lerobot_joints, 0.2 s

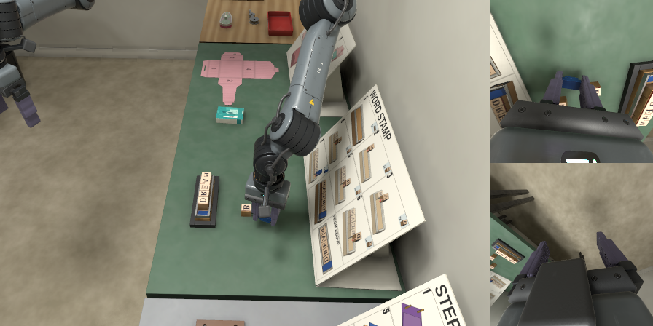R joints 20 -6 -16 85 0 -106 17, 525 -100 1021, 0 0 -100, 0 -100 0, 94. L joints 12 44 -27 61 -56 -34 -105, 380 469 806, 1 1 -100, 14 -99 -1, 35. Torso joints 786. Base. Camera 897 660 1552, -63 -30 -71, -45 89 1
{"right_j1.pos": 20.1, "right_j2.pos": -5.9, "right_j3.pos": -15.7, "right_j4.pos": 84.6, "right_j5.pos": 0.1, "right_j6.pos": -105.5, "right_j7.pos": 16.7, "right_grip.pos": 100, "left_j1.pos": 11.6, "left_j2.pos": 43.7, "left_j3.pos": -26.8, "left_j4.pos": 61.1, "left_j5.pos": -56.4, "left_j6.pos": -34.3, "left_j7.pos": -105.1, "left_grip.pos": 37, "t1.pos": 785.9, "forward.pos": 0.0, "left.pos": 0.0, "turn_left.pos": 0.0}

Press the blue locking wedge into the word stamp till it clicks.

{"right_j1.pos": 20.1, "right_j2.pos": -5.8, "right_j3.pos": -15.7, "right_j4.pos": 84.6, "right_j5.pos": 0.0, "right_j6.pos": -105.5, "right_j7.pos": 16.7, "right_grip.pos": 100, "left_j1.pos": 11.4, "left_j2.pos": 44.2, "left_j3.pos": -24.6, "left_j4.pos": 67.7, "left_j5.pos": -62.8, "left_j6.pos": -37.8, "left_j7.pos": -96.0, "left_grip.pos": 1, "t1.pos": 785.8, "forward.pos": 0.1, "left.pos": 0.1, "turn_left.pos": 0.0}
